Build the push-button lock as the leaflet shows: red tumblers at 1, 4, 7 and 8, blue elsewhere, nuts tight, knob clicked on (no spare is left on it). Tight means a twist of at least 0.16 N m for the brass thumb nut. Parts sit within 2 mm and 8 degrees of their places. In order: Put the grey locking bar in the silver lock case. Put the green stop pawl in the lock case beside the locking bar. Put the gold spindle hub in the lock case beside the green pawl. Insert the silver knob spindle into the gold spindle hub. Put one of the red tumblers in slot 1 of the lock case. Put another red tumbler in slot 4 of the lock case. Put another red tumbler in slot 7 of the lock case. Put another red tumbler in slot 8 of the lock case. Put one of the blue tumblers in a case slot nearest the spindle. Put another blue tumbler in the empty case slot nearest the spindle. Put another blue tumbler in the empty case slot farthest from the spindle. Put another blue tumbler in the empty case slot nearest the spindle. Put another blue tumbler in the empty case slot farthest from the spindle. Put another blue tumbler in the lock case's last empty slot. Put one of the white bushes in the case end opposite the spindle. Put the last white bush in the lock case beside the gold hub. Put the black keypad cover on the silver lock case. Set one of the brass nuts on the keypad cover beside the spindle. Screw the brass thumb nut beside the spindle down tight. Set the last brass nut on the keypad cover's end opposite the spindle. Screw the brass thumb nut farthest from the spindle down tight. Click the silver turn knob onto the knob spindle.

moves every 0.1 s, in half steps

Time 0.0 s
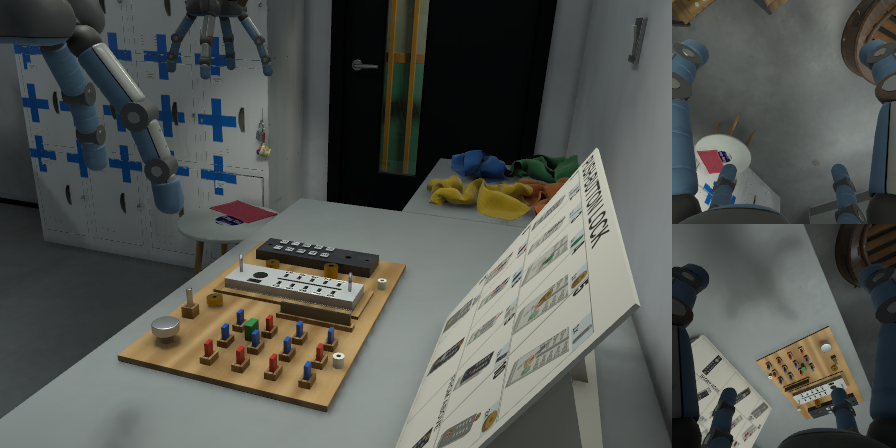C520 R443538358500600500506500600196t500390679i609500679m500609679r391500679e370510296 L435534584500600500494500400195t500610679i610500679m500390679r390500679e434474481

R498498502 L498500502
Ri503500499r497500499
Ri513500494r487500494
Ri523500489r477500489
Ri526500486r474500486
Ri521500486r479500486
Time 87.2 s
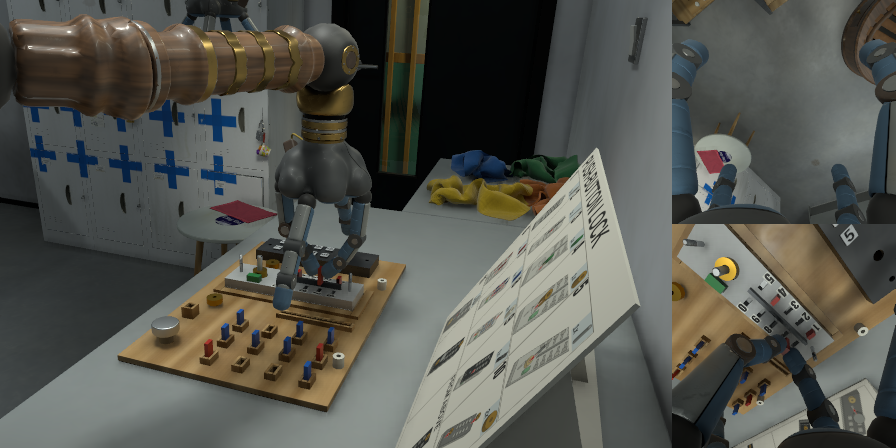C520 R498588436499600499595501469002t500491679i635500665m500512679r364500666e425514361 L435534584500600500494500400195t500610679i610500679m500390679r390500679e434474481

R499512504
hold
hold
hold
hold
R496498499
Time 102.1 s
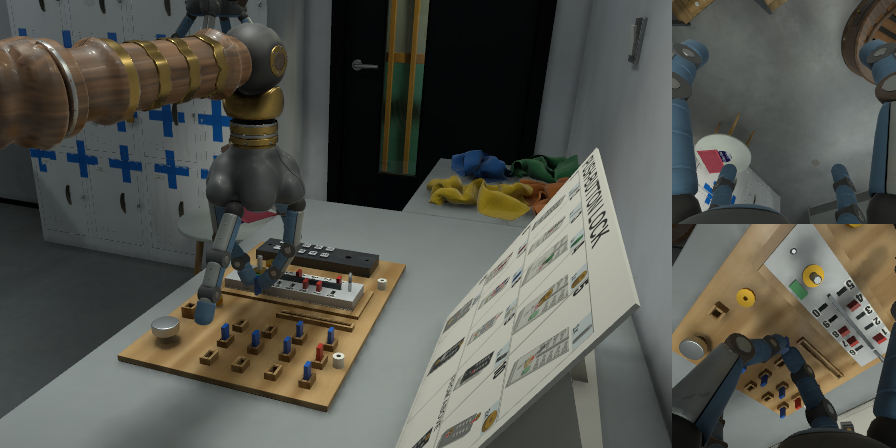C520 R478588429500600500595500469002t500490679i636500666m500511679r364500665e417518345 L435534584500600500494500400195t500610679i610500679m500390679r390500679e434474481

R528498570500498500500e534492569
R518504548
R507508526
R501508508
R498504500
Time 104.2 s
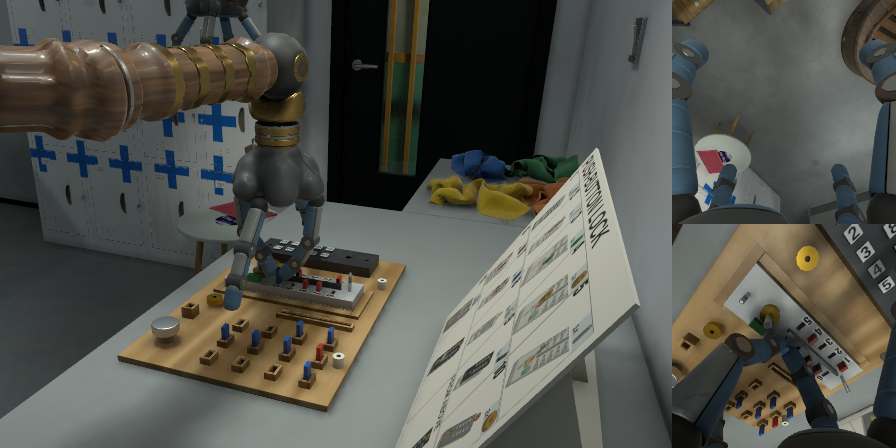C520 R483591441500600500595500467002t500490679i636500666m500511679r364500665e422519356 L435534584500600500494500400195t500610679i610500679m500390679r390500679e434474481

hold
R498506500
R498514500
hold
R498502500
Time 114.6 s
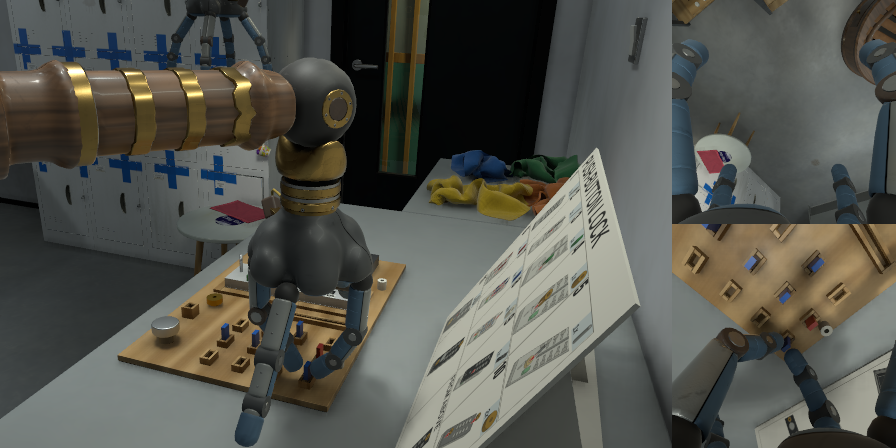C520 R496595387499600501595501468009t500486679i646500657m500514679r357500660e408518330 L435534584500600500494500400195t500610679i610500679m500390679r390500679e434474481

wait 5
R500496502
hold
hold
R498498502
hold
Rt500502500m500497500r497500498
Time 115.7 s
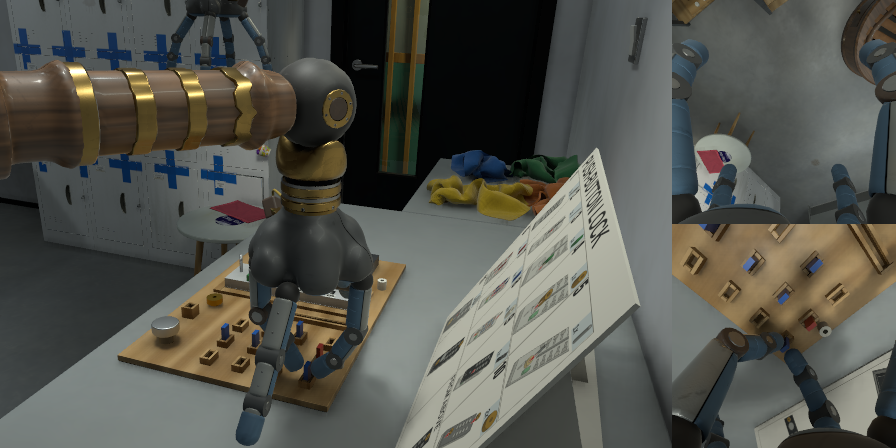C520 R496595387499600500595501468009t500486679i646500657m500514679r357500660e408518331 L435534584500600500494500400195t500610679i610500679m500390679r390500679e434474481

Rt500505500m500495500
Rm500495500
Rt500505500m500495500
Rt500501499i499500501m500497498r500500501
Ri496500503r503500503
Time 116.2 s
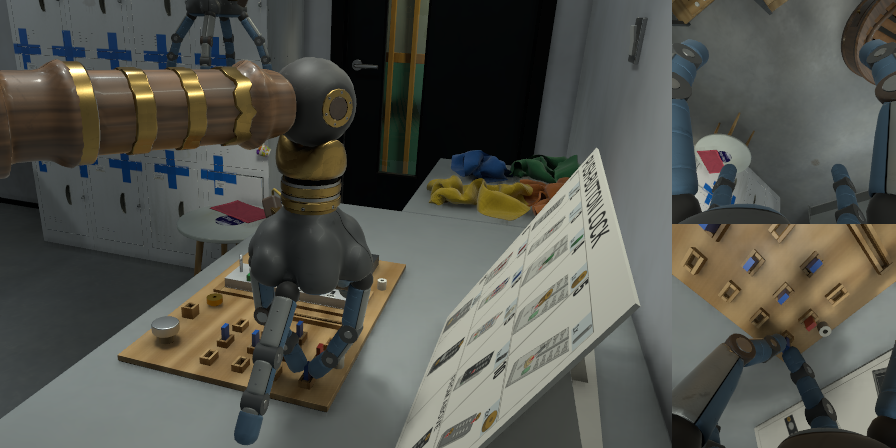C520 R496595387500600500595501468002t500490680i646500657m500511680r354500657e408518331 L435534584500600500494500400195t500610679i610500679m500390679r390500679e434474481

Ri495500505m500497497r505500504
Ri495500504r503500503
hold
Ri497500502m500498499
hold
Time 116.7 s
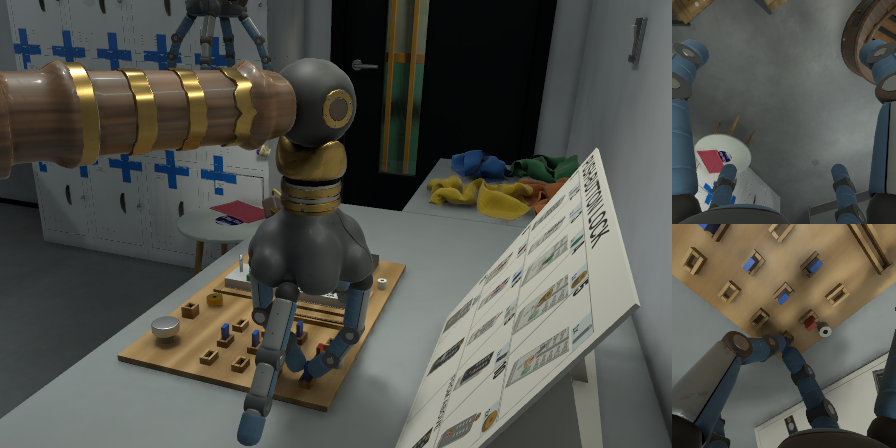C520 R496595387499600500595501468003t500489679i639500663m500511679r359500662e408518331 L435534584500600500494500400195t500610679i610500679m500390679r390500679e434474481

R498496502
R498484502
R499468506
R501460529e519478518
R504460556e530478534
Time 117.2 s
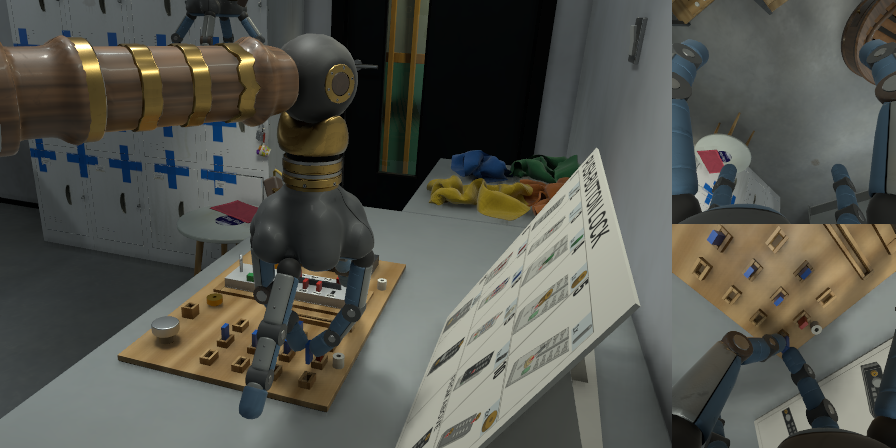C520 R496589391500600501595501468003t500489679i639500663m500511679r359500662e409515331 L435534584500600500494500400195t500610679i610500679m500390679r390500679e434474481

R510474579e539488554
R511490594e540500567
R512498602e539500572
R512500602e539498576
R512498600e534500578
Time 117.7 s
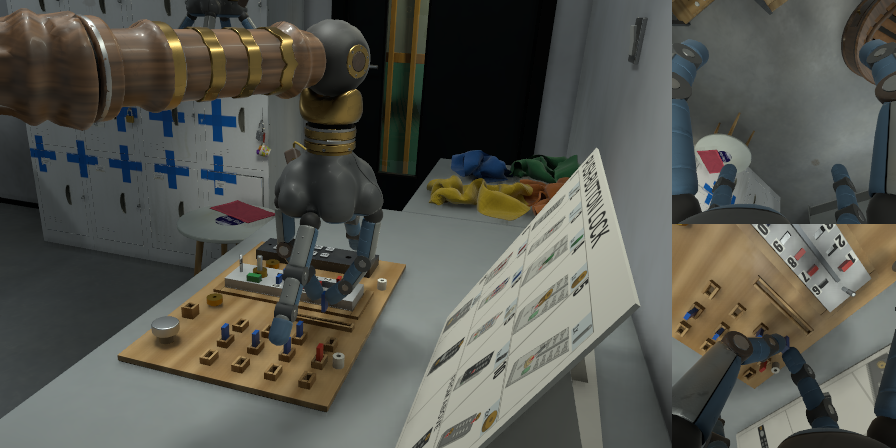C520 R500587417499600500595501468003t500489679i639500663m500511679r359500662e420513348 L435534584500600500494500400195t500610679i610500679m500390679r390500679e434474481

R511498596e530500577
R507500583e526500570
R506502564e520500559
R503510537
R500514512500498498500
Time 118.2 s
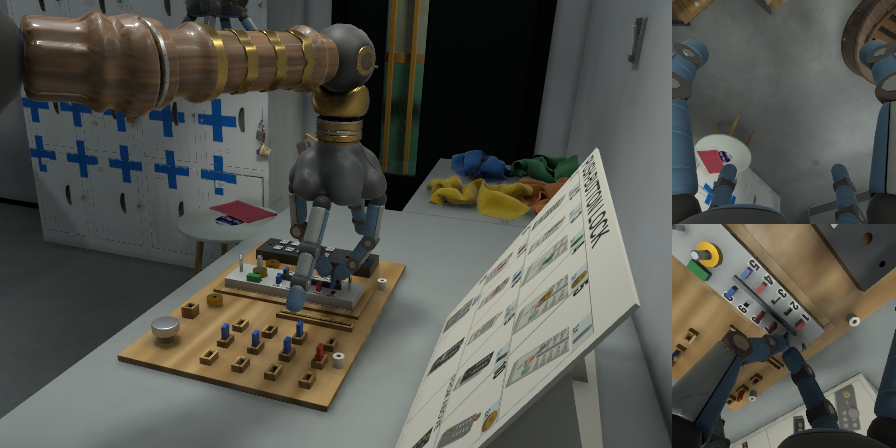C520 R503588434499600500595501468003t500489679i639500663m500511679r359500662e426513363 L435534584500600500494500400195t500610679i610500679m500390679r390500679e434474481

hold
R496500497500500498500
hold
hold
R498500500
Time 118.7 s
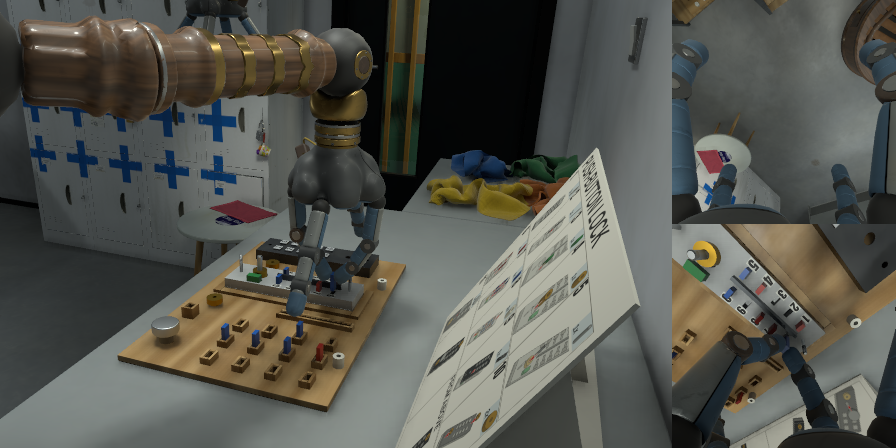C520 R503589434500600500595500469003t500489679i639500663m500511679r359500662e426514363 L435534584500600500494500400195t500610679i610500679m500390679r390500679e434474481

hold
hold
R498500498
hold
hold
hold
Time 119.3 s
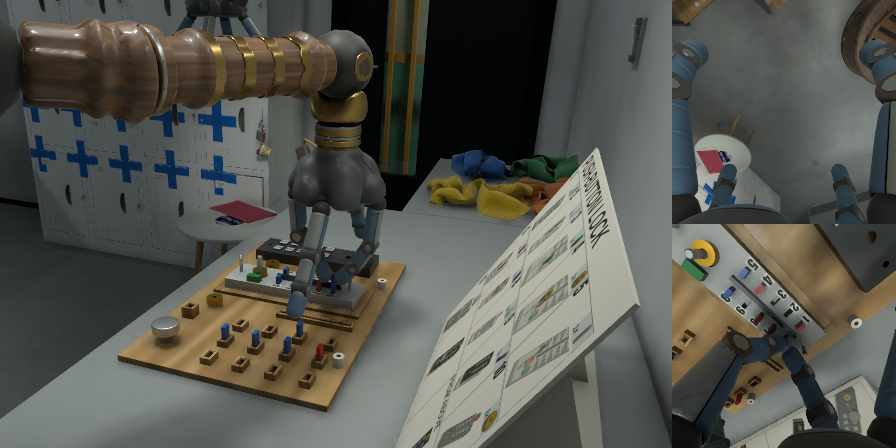C520 R503590434500600500595500469003t500489679i639500663m500511679r359500662e426514363 L435534584500600500494500400195t500610679i610500679m500390679r390500679e434474481

R496498499504502503500
R496498497505504505500
R498498498
hold
hold
hold
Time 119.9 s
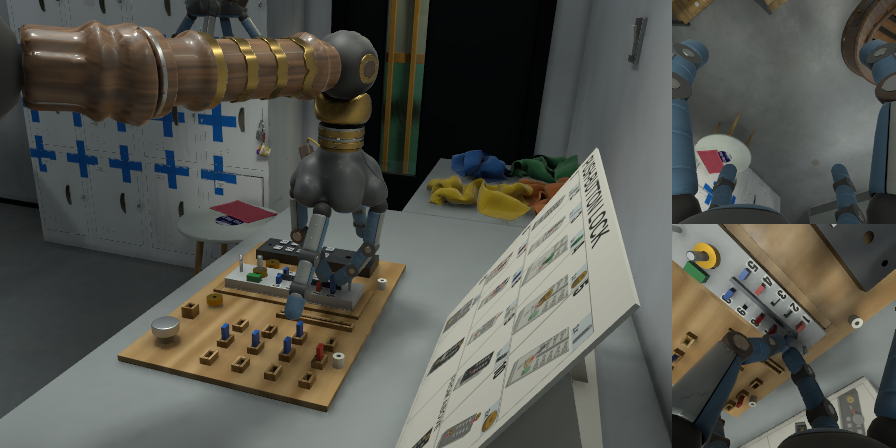C520 R503590434498600502594503467003t500489679i639500663m500511679r359500662e425515363 L435534584500600500494500400195t500610679i610500679m500390679r390500679e434474481

hold
hold
R496496499
hold
hold
R498498498
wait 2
R498500500
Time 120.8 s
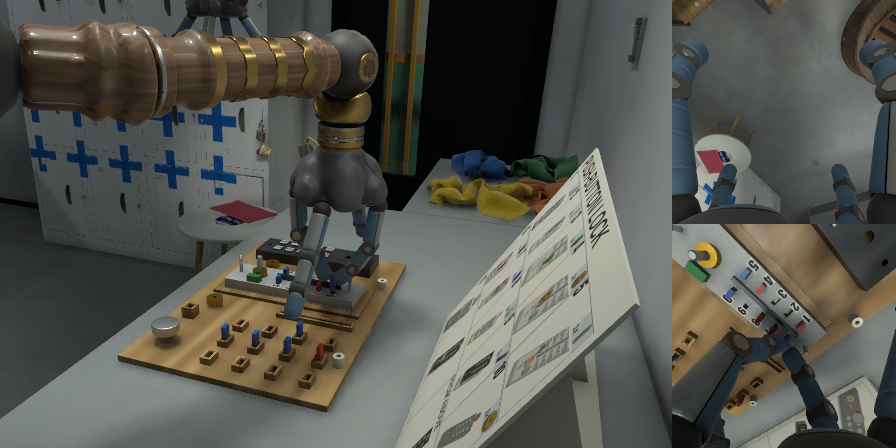C520 R503589434498600502594503467003t500489679i639500663m500511679r359500662e425515363 L435534584500600500494500400195t500610679i610500679m500390679r390500679e434474481

hold
hold
R498498500
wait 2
R498500500
R498502502
hold
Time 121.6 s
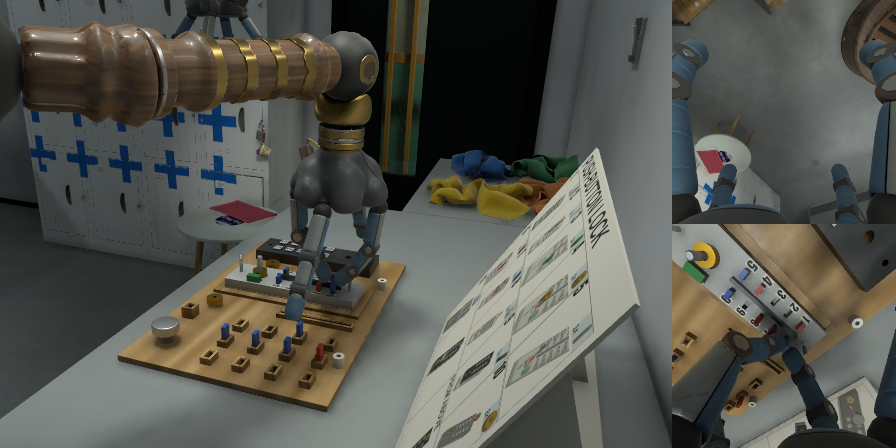C520 R503590434498600502594503467003t500489679i639500663m500511679r359500662e425515364 L435534584500600500494500400195t500610679i610500679m500390679r390500679e434474481

R498502500
hold
R498502500
hold
hold
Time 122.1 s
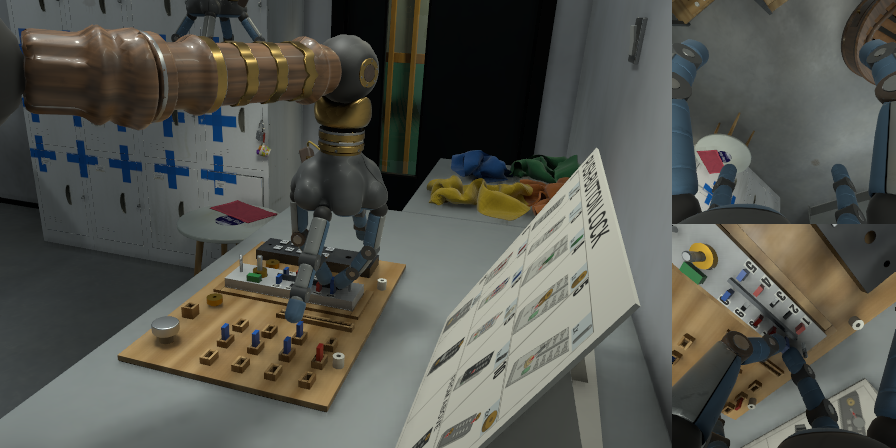C520 R503591434498600502594503467003t500489679i639500663m500511679r359500662e425515364 L435534584500600500494500400195t500610679i610500679m500390679r390500679e434474481

hold
Rm500499500r499500500
Rt500501500m500499500
Rt500499500m500501500
Rt500498500m500502499
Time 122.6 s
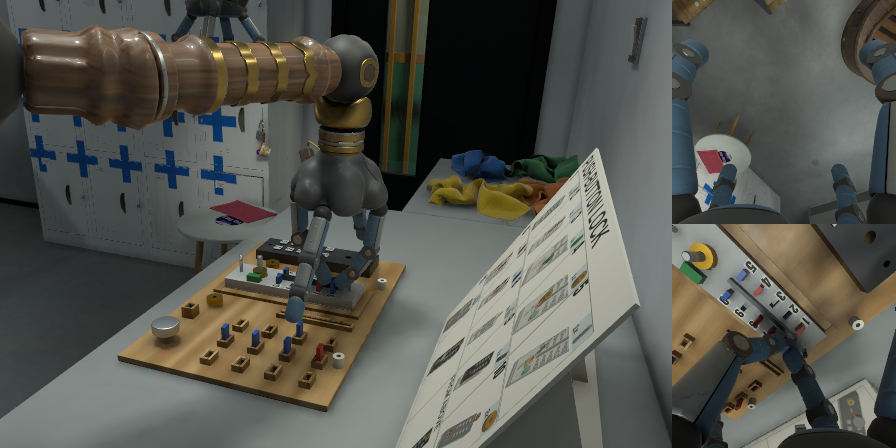C520 R503591434498600502594503467004t500488679i639500663m500512679r359500662e425515364 L435534584500600500494500400195t500610679i610500679m500390679r390500679e434474481

Rt500497500m500503500r501500501
Rm500502500
Ri503500498m500502500r498500498
Ri505500496r496500497
R497492495i505500496r496500496
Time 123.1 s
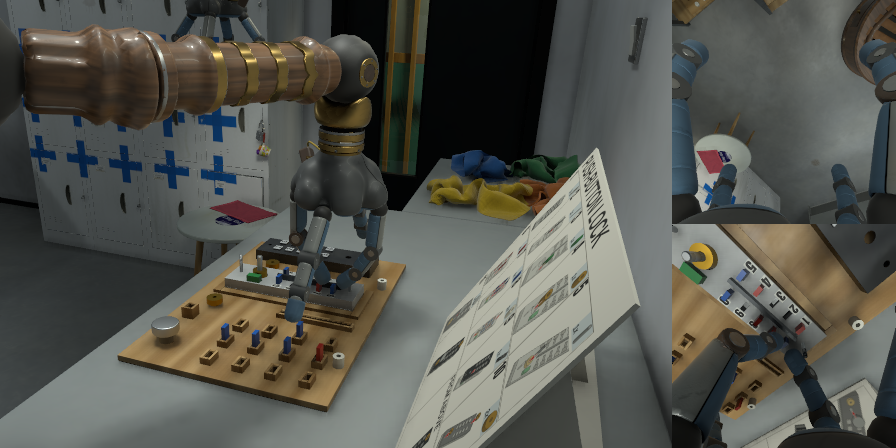C520 R503591434498600502594503467009t500486679i643500660m500514679r357500660e425515364 L435534584500600500494500400195t500610679i610500679m500390679r390500679e434474481

R494480491i504500497r497500497
R486478475
R475488447i501500499e484498452
R466498422498498498500e476502432
R462500411496498497500e466504422
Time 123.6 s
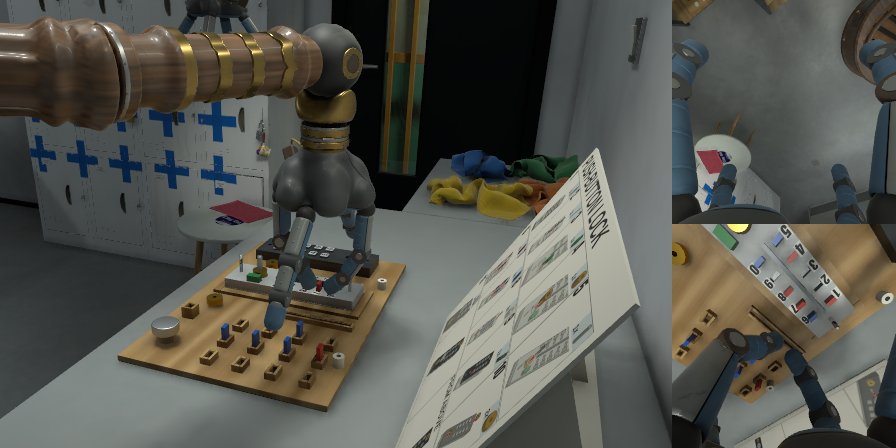C520 R497588421499600501595501468010t500486679i645500658m500515679r355500658e421515352 L435534584500600500494500400195t500610679i610500679m500390679r390500679e434474481

R464510420r499500500
R473524440
R482532464
R492528486
R496518497498500500500
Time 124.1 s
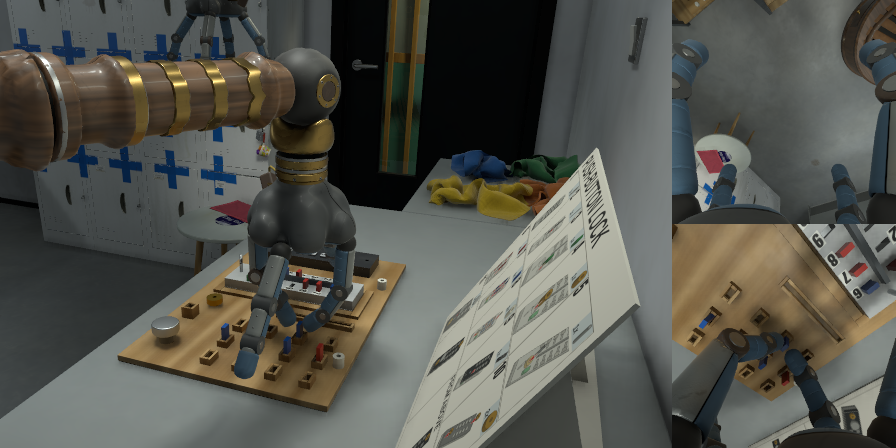C520 R492594410499600501595501468010t500486679i646500658m500515679r354500657e414519340 L435534584500600500494500400195t500610679i610500679m500390679r390500679e434474481

hold
hold
R498498500
hold
Rt500505500m500495500
hold
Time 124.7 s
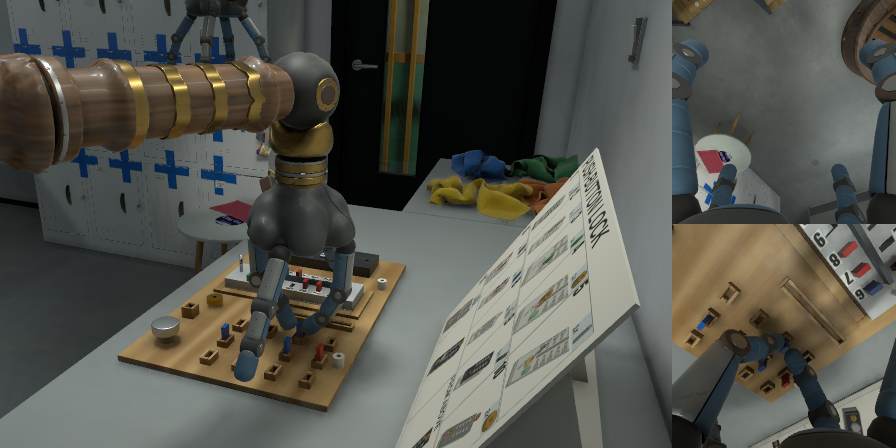C520 R492595410500600500595500468005t500488679i646500658m500513679r354500657e414519340 L435534584500600500494500400195t500610679i610500679m500390679r390500679e434474481

Rt500506500m500495500
Rt500502499m500499499
Rt500502498i498500502m500497498r502500502
Ri496500504r504500503
Ri495500504
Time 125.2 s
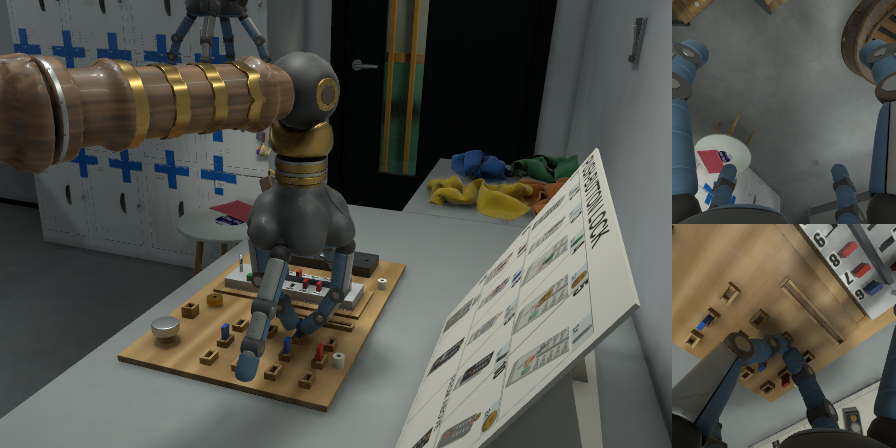C520 R492595410500600500595500468002t500490679i644500660m500512679r357500660e414519340 L435534584500600500494500400195t500610679i610500679m500390679r390500679e434474481

Ri497500502r503500502
Ri499500501r503500503
Ri498500501
hold
R498490500i498500501r499500499
